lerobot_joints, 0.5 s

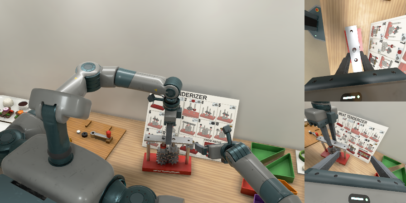R joints 96 77 -99 128 -110 32 -156, 608 -273 228, 65 53 -54, 63 -78 0, 128. L joints 98 6 -95 81 -81 87 9, 618 -70 167, 0 0 -100, 91 41 0, 39. Torso joints 725. Base. Camera -460 -565 1169, 73 39 -57, 49 -87 2
{"right_j1.pos": 96.4, "right_j2.pos": 76.7, "right_j3.pos": -98.9, "right_j4.pos": 128.1, "right_j5.pos": -110.4, "right_j6.pos": 32.1, "right_j7.pos": -156.4, "right_grip.pos": 100, "left_j1.pos": 98.2, "left_j2.pos": 5.6, "left_j3.pos": -94.7, "left_j4.pos": 81.2, "left_j5.pos": -81.4, "left_j6.pos": 87.4, "left_j7.pos": 9.3, "left_grip.pos": 31, "t1.pos": 724.6, "forward.pos": 0.0, "left.pos": 0.0, "turn_left.pos": 0.0}

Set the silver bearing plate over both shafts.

{"right_j1.pos": 96.4, "right_j2.pos": 76.7, "right_j3.pos": -98.9, "right_j4.pos": 128.2, "right_j5.pos": -110.5, "right_j6.pos": 32.1, "right_j7.pos": -156.4, "right_grip.pos": 100, "left_j1.pos": 97.9, "left_j2.pos": 5.4, "left_j3.pos": -94.9, "left_j4.pos": 81.2, "left_j5.pos": -81.6, "left_j6.pos": 87.1, "left_j7.pos": 9.5, "left_grip.pos": 23, "t1.pos": 724.6, "forward.pos": -0.2, "left.pos": 0.2, "turn_left.pos": 0.0}
